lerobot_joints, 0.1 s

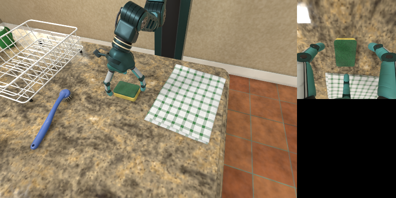R joints -5 39 80 -22 -86 -150, 627 4 58, 0 0 -100, -86 51 0, 126, tips 0 -71 153, 62 36 153, -62 36 153. Torso joints 712. Camera 988 247 498, -57 -24 -79, -34 94 -4
{"j1.pos": -4.8, "j2.pos": 39.3, "j3.pos": 80.3, "j4.pos": -22.0, "j5.pos": -85.7, "j6.pos": -149.8, "grip.pos": 85, "thumb_x.pos": 0.0, "thumb_y.pos": -71.3, "thumb_z.pos": 152.8, "index_x.pos": 61.6, "index_y.pos": 35.6, "index_z.pos": 152.8, "middle_x.pos": -61.6, "middle_y.pos": 35.6, "middle_z.pos": 152.8, "t1.pos": 712.2}

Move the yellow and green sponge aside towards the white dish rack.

{"j1.pos": -4.6, "j2.pos": 38.3, "j3.pos": 78.4, "j4.pos": -22.2, "j5.pos": -83.0, "j6.pos": -148.6, "grip.pos": 75, "thumb_x.pos": 0.0, "thumb_y.pos": -66.4, "thumb_z.pos": 152.8, "index_x.pos": 52.5, "index_y.pos": 30.5, "index_z.pos": 152.9, "middle_x.pos": -52.5, "middle_y.pos": 30.5, "middle_z.pos": 152.9, "t1.pos": 712.2}
